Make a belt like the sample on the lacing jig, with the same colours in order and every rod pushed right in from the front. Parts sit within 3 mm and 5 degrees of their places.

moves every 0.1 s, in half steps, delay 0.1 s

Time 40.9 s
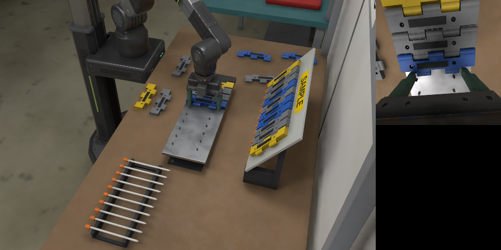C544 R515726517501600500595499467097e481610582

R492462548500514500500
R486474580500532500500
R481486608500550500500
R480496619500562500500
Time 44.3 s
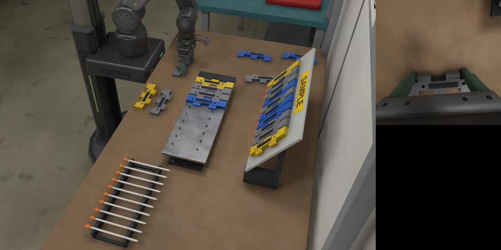C544 R501746599500600500468500405097e484599620

hold
R498498501
hold
hold
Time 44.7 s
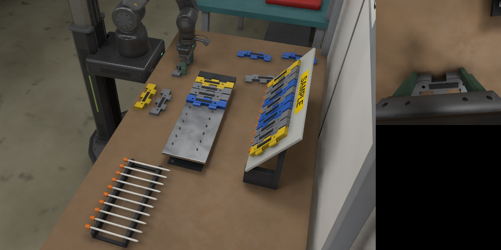C544 R501746599500600500468500405088e484599620

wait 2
R499470498
R501438489
R502412468
R504406445500506500500
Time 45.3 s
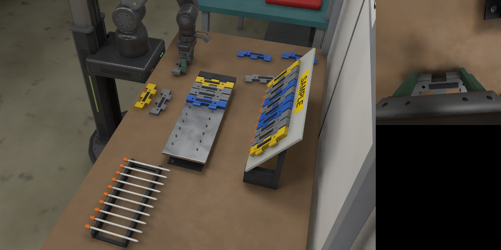C544 R501735596500600500468500405088e470593622

R508424415500528500500
R513452393501550502500
R517476377499566502500
R516492374499574502500
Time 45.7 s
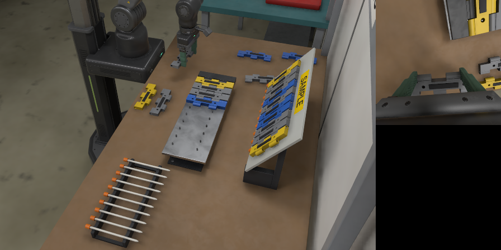C544 R503723579500600501445501416088e464592617

R514498374498578501500
R514500374498580501500
R514500374498580501500
R514500374498578501500
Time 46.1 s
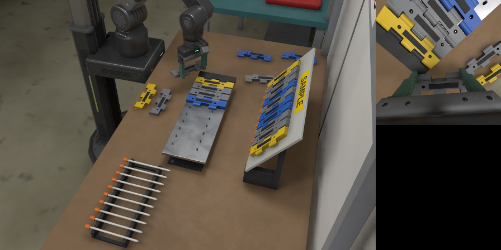C544 R507722549500600501406500466088e471597602

R514500374498572501500
R515500376498566501500
R514502380498558499500
R514506389498550499500
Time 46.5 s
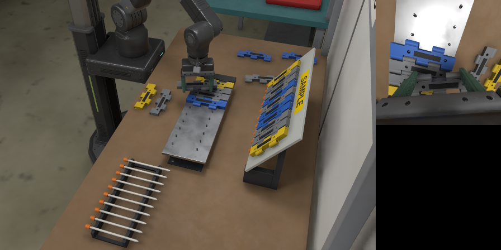C544 R510723522500600500401500515088e477606586

R510514413500534500500
R505518443500520500500
R501512473
R500502494
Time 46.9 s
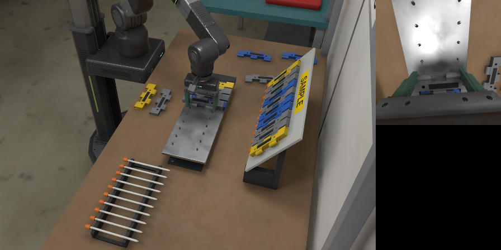C544 R512726508500600501405500532088e480613576

hold
hold
hold
hold
hold
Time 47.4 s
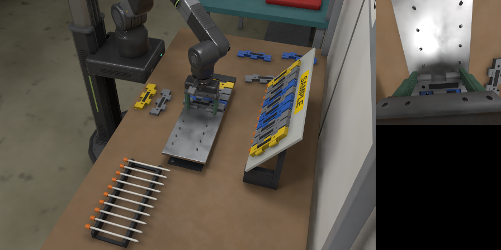C544 R512726508500600500405500532088e480613576

R497496505
hold
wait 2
R501504502
R500510500
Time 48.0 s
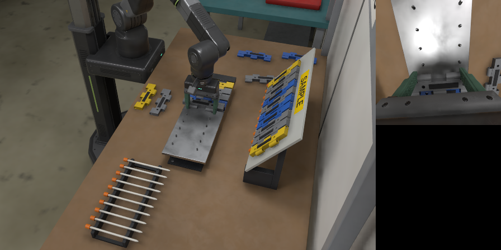C544 R512726508500600500405500532088e480613576

R500516500
R499518502
R499516502
R499510502498500499514
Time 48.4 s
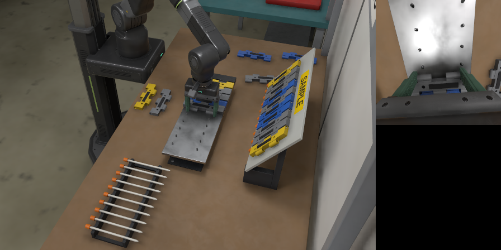C544 R512730508500600500405500532088e482614575

R499504502498500501509
hold
hold
hold
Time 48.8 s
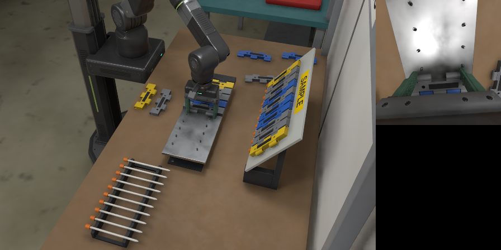C544 R512731508500600499405500532095e482615575

hold
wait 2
R499476502
R502456506
R515450519
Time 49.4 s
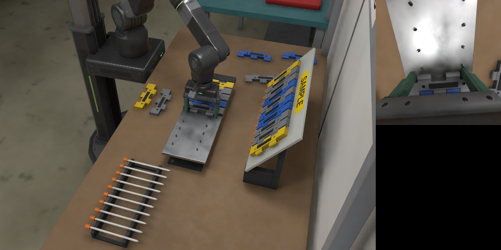C544 R512727508500600499405500532097e481613577

R535460536
R562474560
R581488580
R593498591500502500500
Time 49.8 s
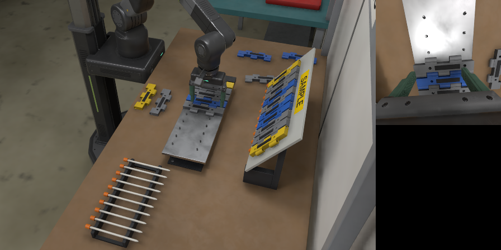C544 R522721517500600499405500532097e484609585

R595504593
R593506591
R593506591
R593504591501500498500
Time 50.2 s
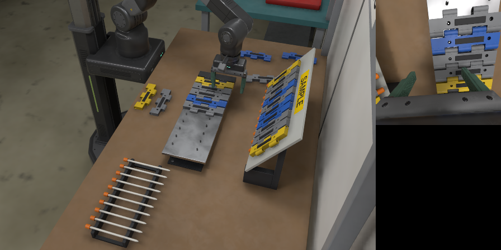C544 R544722539499600499405499533097e493610595

R595506591
R593506591
R595506591500502500500
R593506591
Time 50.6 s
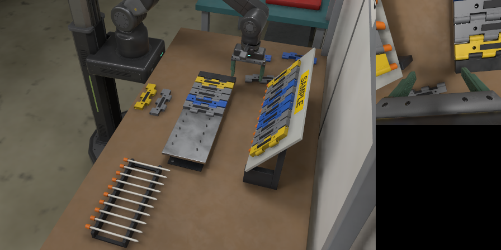C544 R562724556500600499406500533097e502613604

R593508591
R593506591501500498500
R594506589
R594506589
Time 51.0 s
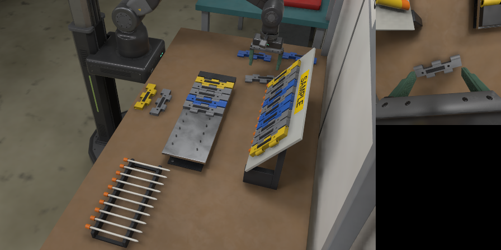C544 R583725575500600499406500534097e513620613

R593506591502502499500
R593506591
R592506589
R592508589
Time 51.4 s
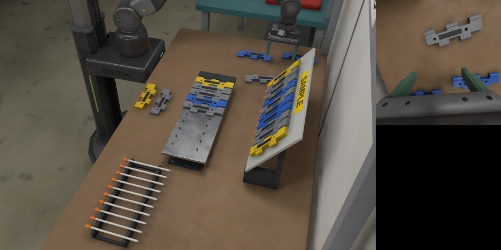C544 R603727594499600500406499535097e525631622

R592510589
R589518584499502498500
R578526574
R553534552
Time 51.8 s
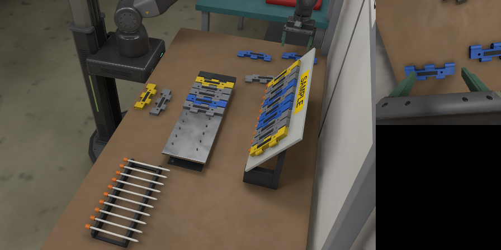C544 R624731615499600500407500536097e536649631

R529536530
R511524511
hold
hold
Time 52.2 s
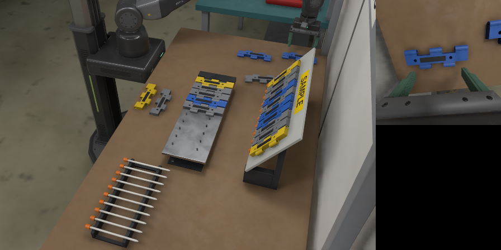C544 R629736619500600500407500536097e539656633

hold
hold
hold
R497498495
hold
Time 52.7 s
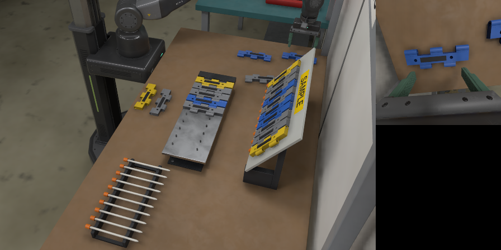C544 R629736619500600500407500535097e539656633

hold
hold
R496518499
R496538499
R498544499
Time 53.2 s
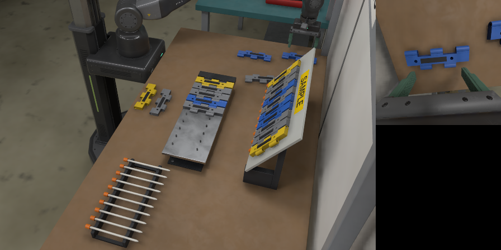C544 R628739618500600500407500535097e540657633

R498536499
R498520499
hold
R498498499
